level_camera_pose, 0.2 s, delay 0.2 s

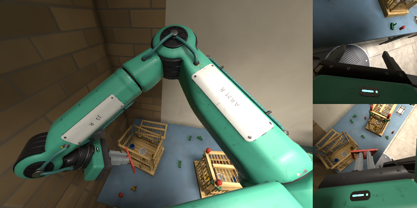R -113 385 158, 63 74 25, 52 -16 -84, 11. L -24 723 -26, 60 69 41, 75 -32 -57, 110. Base. Head -10 40. Camera 811, 0 64 76, 100 0 0
R472596289563574525552484416011 L494681243560569541575468443110 B500500500 E500500

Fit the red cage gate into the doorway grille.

R463620296560574530573463443000 L494681244
